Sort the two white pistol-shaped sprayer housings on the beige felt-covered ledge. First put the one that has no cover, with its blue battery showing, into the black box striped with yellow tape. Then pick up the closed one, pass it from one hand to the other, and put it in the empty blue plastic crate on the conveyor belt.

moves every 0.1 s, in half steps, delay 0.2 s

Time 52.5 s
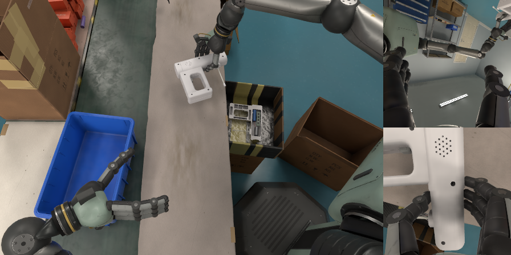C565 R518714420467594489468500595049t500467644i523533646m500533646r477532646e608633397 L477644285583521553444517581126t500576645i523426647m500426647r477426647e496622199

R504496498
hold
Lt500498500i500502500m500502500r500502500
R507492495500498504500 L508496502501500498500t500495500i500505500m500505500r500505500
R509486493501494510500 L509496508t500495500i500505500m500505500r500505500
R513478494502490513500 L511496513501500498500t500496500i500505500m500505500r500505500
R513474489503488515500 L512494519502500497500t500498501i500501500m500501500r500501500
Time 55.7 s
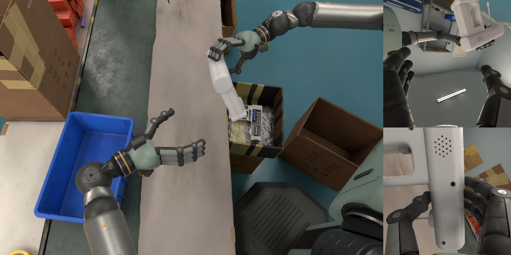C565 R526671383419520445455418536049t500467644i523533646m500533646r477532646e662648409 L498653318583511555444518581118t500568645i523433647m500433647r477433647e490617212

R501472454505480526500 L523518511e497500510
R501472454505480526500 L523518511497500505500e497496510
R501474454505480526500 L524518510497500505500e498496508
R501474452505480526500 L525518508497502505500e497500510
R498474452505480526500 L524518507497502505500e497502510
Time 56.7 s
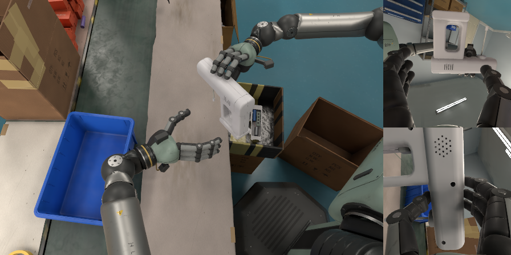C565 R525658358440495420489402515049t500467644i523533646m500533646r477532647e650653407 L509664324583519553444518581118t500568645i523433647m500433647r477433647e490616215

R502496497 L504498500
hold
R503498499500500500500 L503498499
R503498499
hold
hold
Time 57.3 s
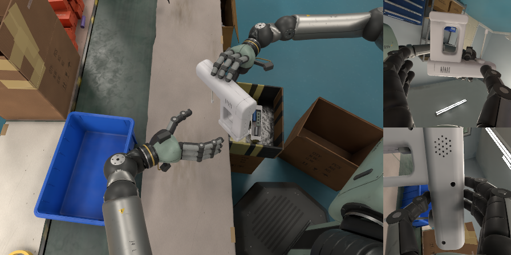C565 R525658357442494419491401514049t500467644i523533646m500533646r477532647e649653407 L510665324582520553444518581118t500568645i523433647m500433647r477433647e490616215

hold
L501498498
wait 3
E508496
E532486
E565471
E595458
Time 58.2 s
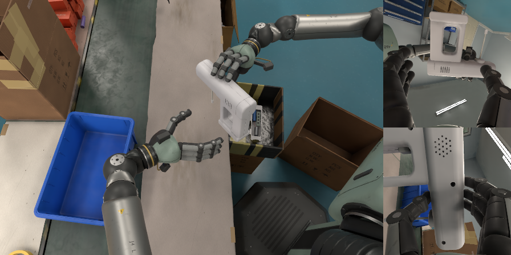C565 R525658357442494419491401514049t500467644i523533646m500533646r477532647e649653407 L509665324582520553444518581118t500568645i523433647m500433647r477433647e490616215

E610451
E605453
E582464
hold
hold
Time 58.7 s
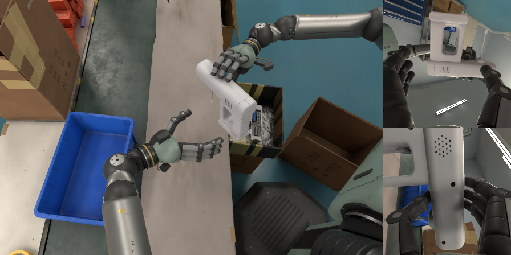C565 R525658357442494419491401514049t500467644i523533646m500533646r477532647e649653407 L509665324582520553444518581118t500568645i523433647m500433647r477433647e490616215

hold
hold
hold
hold
hold
L514500507e496512506
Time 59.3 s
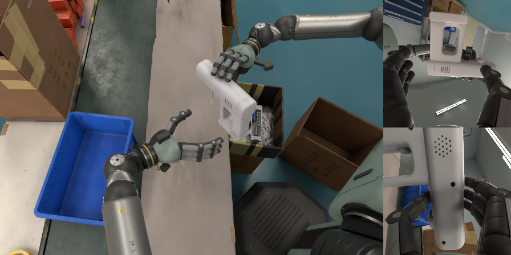C565 R525658357442494419491401514049t500467644i523533646m500533646r477532647e649653407 L509665324582520553444518581118t500568645i523433647m500433647r477433647e490616215

L529504516e495516509
L538508523501500502500e494520511
L542510526e493518518
L543510525e494516516
L543510523e494516516
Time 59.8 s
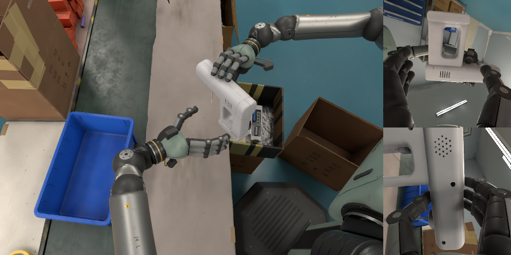C565 R525658357442494419491401514049t500467644i523533646m500533646r477532647e649653407 L515666328583520553444517581118t500568645i523433647m500433647r477433647e489618216

L543508523e494510520
L545508524e493508529
L543508525499502503500e492504527
L536506522
L529504516
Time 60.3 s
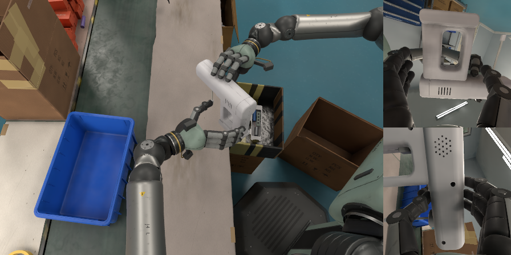C565 R525658357442494419491401514049t500467644i523533646m500533646r477532647e649652407 L526669334583521552444517581118t500568645i523433647m500433647r477433647e487621220

L524504511
L519502509
L514500507
L508500503
L504500500
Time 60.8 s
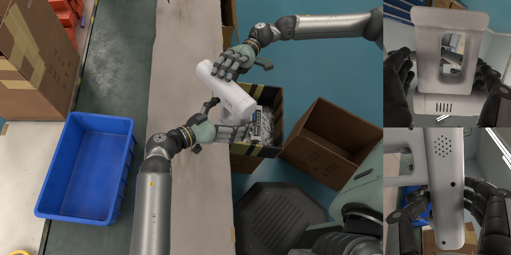C565 R525658357442494419491401514049t500467644i523533646m500533646r477532647e649652407 L533671338583522552445517582118t500568645i523433647m500433647r477433647e486622225

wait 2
L503500497t500496500i500502500m500502500r500502500
L504500494t500494500i500504500m500504500r500504500
hold
Li500504500m500504500r500504500
Li500504500m500504500r500504500
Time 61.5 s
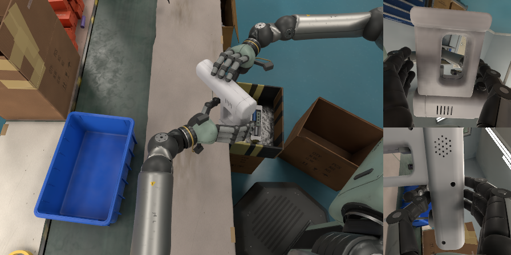C565 R525658357442494419491401514049t500467644i523533646m500533646r477532647e649652407 L533671338583522552445517581113t500565645i523435647m500435647r477435647e486623225

Lt500499500
Lt500498500i500504500m500504500r500504500
Lt500497500i500504500m500504500r500504500
Lt500497500
Lt500497500i500504500m500504500r500504500
Lt500497500i500504500m500504500r500504500
Lt500497500
Lt500497500i500504500m500504500r500504500
Lt500497500i500504500m500504500r500504500
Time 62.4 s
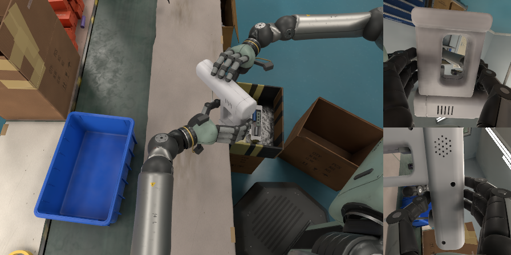C565 R525658357442494419491401514049t500467644i523533646m500533646r477532647e649652407 L533671338583522552445517581094t500558645i523446647m500446647r477446647e486622225

Lt500496500i500504500m500504500r500504500
Lt500501500i500499500m500499500r500499500
R504498498500500500500t500520495i500489498m500489498r500487498 Lt500490500i500504500m500504500r500504500
Rt500507499i500496500m500496500r500496500 Lt500478500i500510500m500510500r500510500
Rt500499500i500501500m500501500r500501500 Lt500470498i500516500m500516500r500516500
hold
R502498499i500501500m500501500r500501500 L502498499t500471497i500518499m500518499r500518499
Rt500500499i500501500m500501500r500501500
Rt500498500i500503500m500503500r500503500
Rt500493500i500506500m500507500r500507500 Li500517500m500517500r500517500
Rt500491500i500507500m500507500r500507500
Rt500493500r500506500
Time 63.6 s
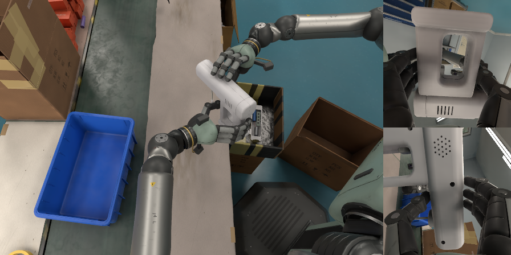C565 R525658357442494419491401514054t500463644i523535647m500535646r477535647e649652407 L533671338583522552445517582087t500554645i523449647m500449647r477449647e486623225

Rt500497500
hold
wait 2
R509498505
R515498513
R521500524
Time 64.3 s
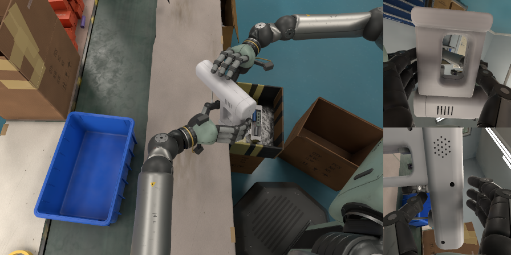C565 R525658357442494419491401514068t500456645i523542647m500541646r477542647e649652407 L533671338583522552445517581087t500554645i523449647m500449647r477449647e486623225

R525502533
R531504541
R535504546t500499500i500502500m500502500r500502500
R541502554t500495500i500505500m500506500r500505500
R545502559t500492500i500508500m500509500r500508500e530482504
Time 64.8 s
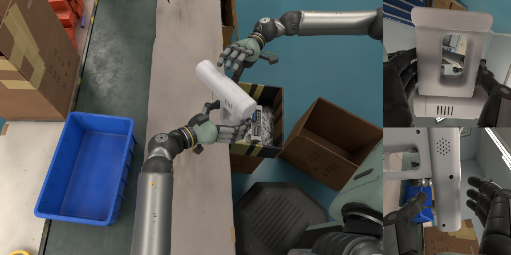C565 R530659364442494419491401514068t500456645i523542647m500541646r477542647e654651408 L533671338583522552445517581087t500554645i523449647m500449647r477449647e486623225

R547502558t500489500i500511500m500511500r500511500
R546502561t500488500i500512500m500511500r500512500
R545502559t500490500i500509500m500509500
R543502558
R543502560
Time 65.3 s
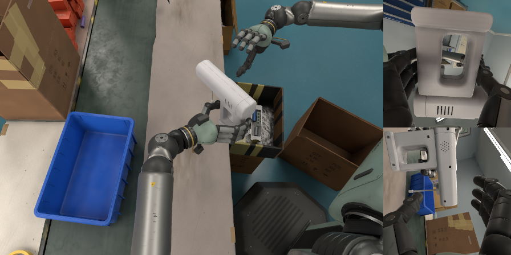C565 R542660380442494419491401514088t500447645i523553647m500553647r477553647e663648409 L533671338583522552445517581087t500554645i523449647m500449647r477449647e486623225

R542502556
R535502546
R524502531
R513500514
hold
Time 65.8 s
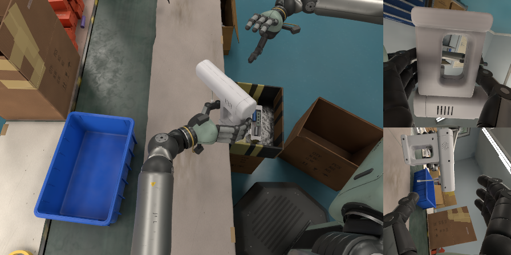C565 R553661397442494419491401514100t500441645i523557647m500558647r477557647e668645409 L533671338583522552445517581087t500554645i523449647m500449647r477449647e486623225

hold
hold
hold
R499498498
hold
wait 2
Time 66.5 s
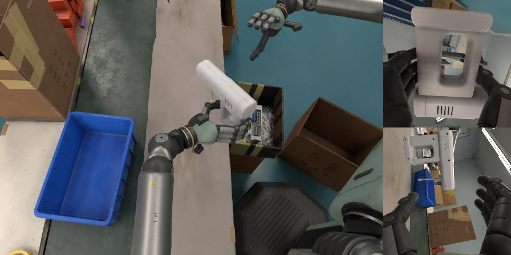C565 R554661398442494419491401514100t500441645i523557647m500558647r477557647e668645409 L533671338583522552445517581087t500554645i523449647m500449647r477449647e486623225

R501498497 L495496493502502504500
L487496490500502509500
L477494486499504513500
L468494481498508516500
L459492476497510519500
L452490475497510523500
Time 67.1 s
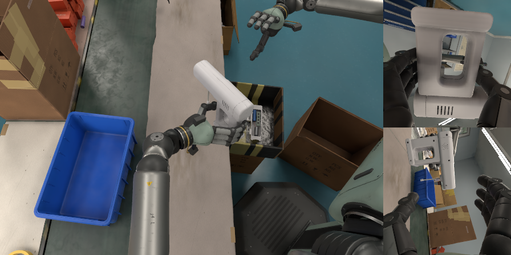C565 R554661398442494419491401514100t500441645i523557647m500558647r477557647e668645409 L529671336582528550446514583087t500554645i523449647m500449647r477449647e487620224

L450490476498510525500e503468507
L447492477498510525500e502472510
L444494476497510523500e502472519
L446494476495510524500e502466519
L446494476495510524500e502466525
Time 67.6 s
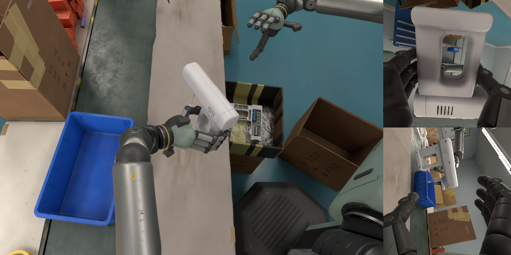C565 R554661398442494419491401514100t500441645i523557647m500558647r477557647e668645409 L516670330579546541451505587087t500554645i523449647m500449647r477449647e488612224

L448496475497510523500e503470527
L446496476497510523500e502472530
L447496477497510523500e502474534
L447496479496510521500e502476539
L446498480496510521500e503476542
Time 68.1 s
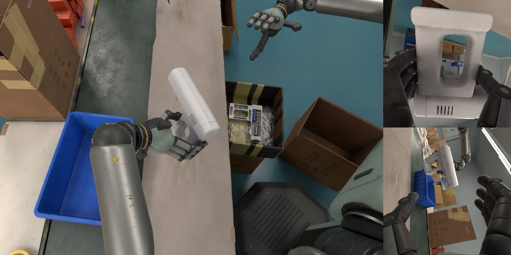C565 R554661398442494419491401514100t500441645i523558647m500558647r477557647e668645409 L500670323571563533458499591087t500554645i523449647m500449647r477449647e489604229

L445500478496510521500e503480542
L444500476497510523500e505478541
L447500477497510523500e508472538
L446502480496510521500e510470539
L446504482496508521500
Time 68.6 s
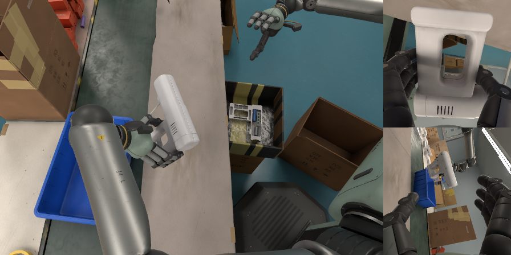C565 R554661398442494419491401514100t500441645i523558647m500558647r477557647e668645409 L484671318559576526467494594087t500554645i523449647m500449647r477449647e490598237

L446504482496508521500
L446506480497510523500
L446504480497510523500
L446504480496508521500e504498529
L446506482498508520500
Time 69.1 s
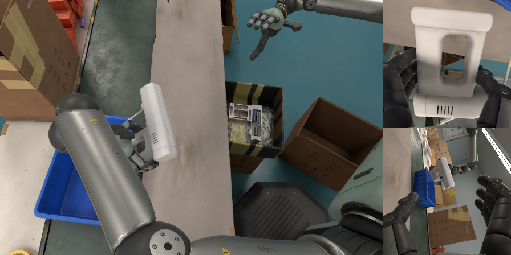C565 R554661398442494419491401514100t500441645i523558647m500558647r477557647e668645409 L469673313545587518477491597087t500554645i523449647m500449647r477449647e492591245

L446508482497510523500
L447506484497510523500
L447506484497510523500e498510520
L447508484497510523500e495516513
L449510483498510525500e492516508
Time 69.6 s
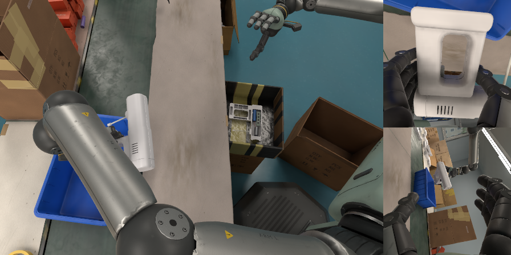C565 R554661398442494419491401514100t500441645i523558647m500558647r477557647e668645409 L453675308527595513487491599087t500554645i523449647m500449647r477449647e493590250

L449512483498510525500e494516501
L452512484498510525500e492518501
L452512486498510525500e492518497
L455514487496510526500e492518497
L457514486496510526500e492518492
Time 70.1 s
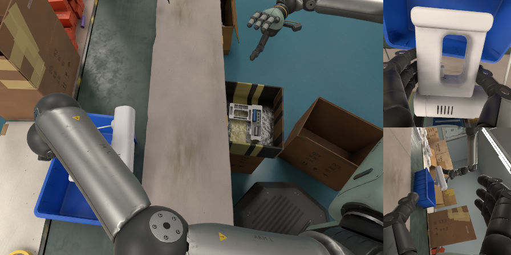C565 R554661398442494419491401514100t500441645i523558647m500558647r477557647e668645409 L438679304506600508499492600087t500554645i523449647m500449647r477449647e492594250

L459516487498510525500e491522484
L464520487498510525500e489524481
L467520488497508523500e490528482
L469518489499508518500e491528489
L471522489500504511500e491530500
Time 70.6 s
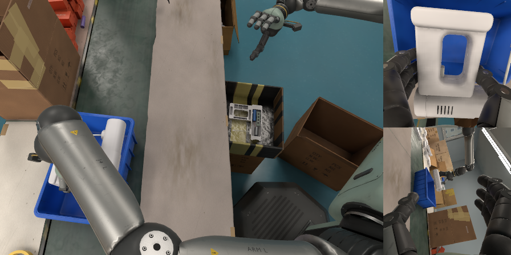C565 R554661398442494419491401514100t500441645i523558647m500558647r477557647e668645409 L426685301483599505510497599087t500554645i523449647m500449647r477449647e489599245

L473524492e492532512
L480522494
L489514496
L498504496500500500500
L501498497
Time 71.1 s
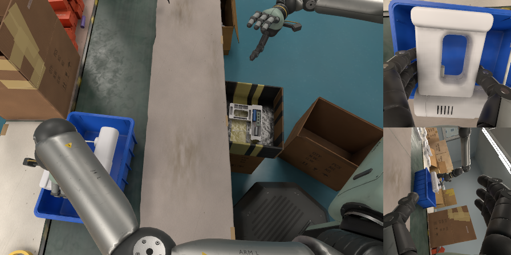C565 R554661398442494419491401514100t500441645i523558647m500558647r477557647e668645409 L418691299477597505513498599087t500554645i523449647m500449647r477449647e487606244

hold
hold
L504510498
L506524498
L504534500
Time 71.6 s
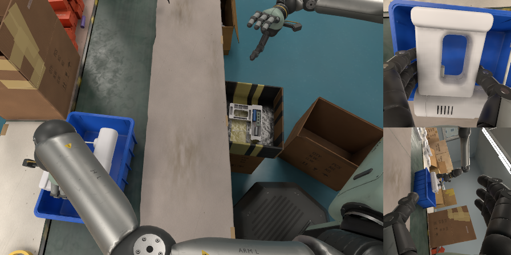C565 R554661398442494419491401514100t500441645i523558647m500558647r477557647e668645409 L417692299477597504513498599087t500554645i523449647m500449647r477449647e487607245

L503538501499500498500e494536516
L503540501
L504544498
L503542501
L503542501
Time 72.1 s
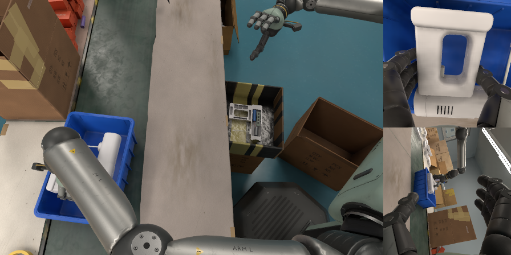C565 R554661398442494419491401514100t500441645i523558647m500558647r477557647e668645409 L418703299478597504513499599087t500554645i523449647m500449647r477449647e486613246

L502542499501500497500
L502542499
L503540501
L503536501500500500500
L506532499
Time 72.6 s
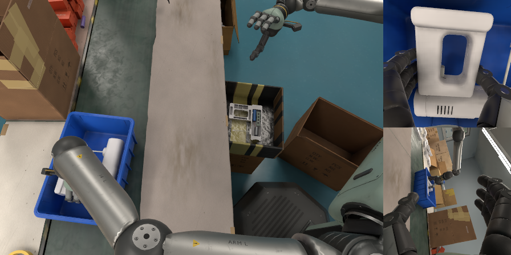C565 R554661398442494419491401514100t500441645i523558647m500558647r477557647e668645409 L418716300479598504513499599087t500554645i523449647m500449647r477449647e485620249

L506528499
L506524499
L503520501500500500500
L502514499
L504510498
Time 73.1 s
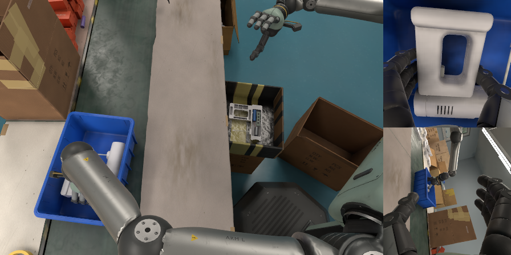C565 R554661398442494419491401514100t500441645i523558647m500558647r477557647e668645409 L418725300479598503513499599087t500554645i523449647m500449647r477449647e485625251

L504508498
L504506498
hold
hold
hold
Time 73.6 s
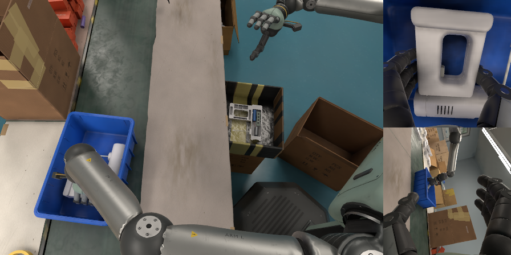C565 R554661398442494419491401514100t500441645i523558647m500558647r477557647e668645409 L418728300479598503513500599087t500554645i523449647m500449647r477449647e485627252

hold
L504498498
L502500499
L502502499
hold
L504498498
hold
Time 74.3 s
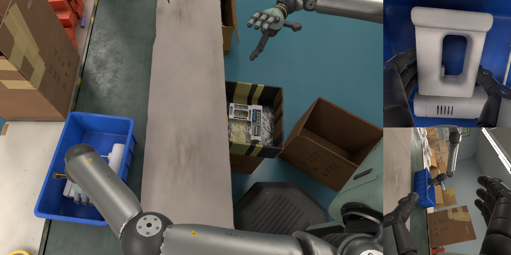C565 R554661398442494419491401514100t500441645i523558647m500558647r477557647e668645409 L418729300479598503513500599087t500554645i523449647m500449647r477449647e485628253

hold
L502500499t500485500i500509500m500508500r500508500
Lt500499500i500500501m500500501r500500501
L504498498t500501500i500499500m500499500r500499500
hold
Lt500501500i500499500m500499500r500499500
hold
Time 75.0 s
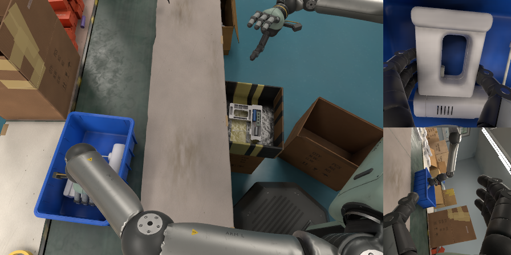C565 R554661398442494419491401514100t500441645i523558647m500558647r477557647e668645409 L418729300479598503513500599091t500556645i523447647m500447647r477447647e485628253

L501498497500500500500t500505500i500495500m500495500r500495500
Lt500509500i500493500m500492500r500492500
Lt500511500i500490500m500490500r500490500
L504498498t500509500i500491500m500491500r500491500
hold
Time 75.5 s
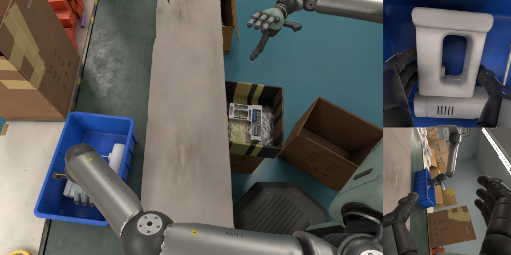C565 R554661398442494419491401514100t500441645i523558647m500558647r477557647e668645409 L418729300479598503513500599099t500559645i523443647m500443647r477443647e485628253

hold
hold
hold
L502492499
L501482497
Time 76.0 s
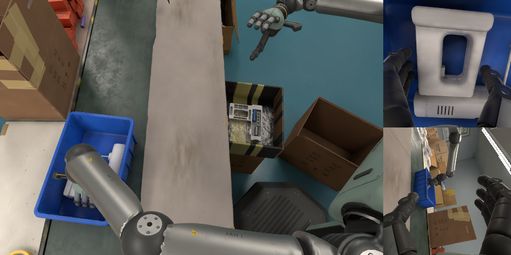C565 R554661398442494419491401514100t500441645i523558647m500558647r477557647e668645409 L418729300479598503513500599116t500568645i523434647m500434647r477434647e485628253

L501468497
L501456497
L504446498
L504434500
L506422499t500502501i500497500m500497500r500497500
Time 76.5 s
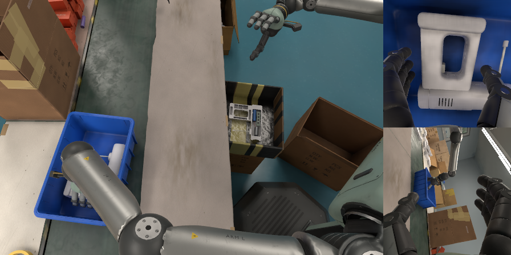C565 R554661398442494419491401514100t500441645i523558647m500558647r477557647e668645409 L418724300479598503512500599117t500568645i523434647m500434647r477434647e485625251

L510414498t500506501i500493500m500493500r500494500
L512410497t500505501i500493500m500493500r500493500
L513410494t500505500i500495500
L515414494
L517418495
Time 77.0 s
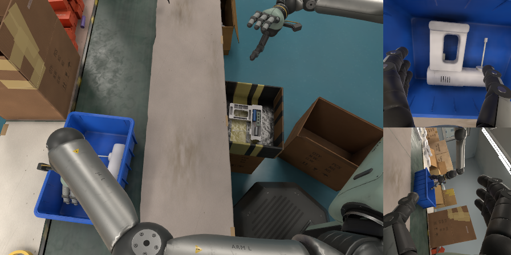C565 R554661398442494419491401514100t500441645i523558647m500558647r477557647e668645409 L419703300479598503513500599126t500573645i523428647m500427647r477428647e486614247

L523416497
L529414496
L529424496e512456497
L527442497e512458503
L519464498e509470507
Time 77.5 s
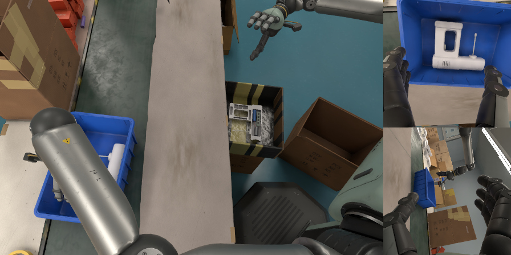C565 R554661398442494419491401514100t500441645i523558647m500558647r477557647e668645409 L425678299479598503513500599126t500576645i523426647m500426647r477426647e489601241

L508482499
hold
hold
L504500498
hold
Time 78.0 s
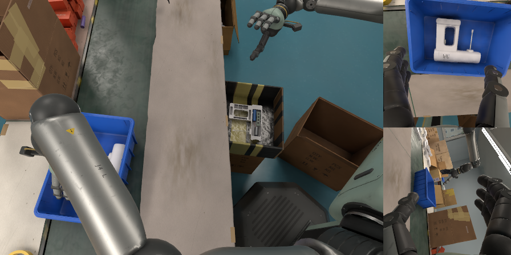C565 R554661398442494419491401514100t500441645i523558647m500558647r477557647e668645409 L428672299479598503513500599126t500576645i523426647m500426647r477426647e490596240

hold
hold
hold
hold
hold
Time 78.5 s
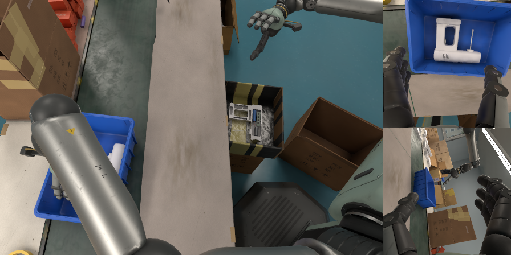C565 R554661398442494419491401514100t500441645i523558647m500558647r477557647e668645409 L428672299479598503513500599126t500576645i523426647m500426647r477426647e490597240

hold
hold
hold
hold
hold
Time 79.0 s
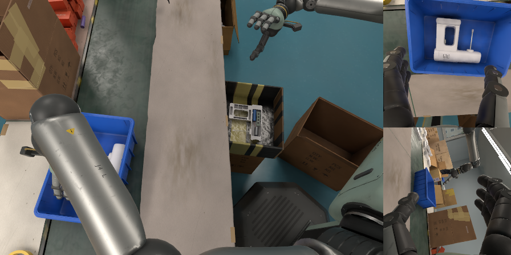C565 R554661398442494419491401514100t500441645i523558647m500558647r477557647e668645409 L428672299479598503513500599126t500576645i523426647m500426647r477426647e490597240

done
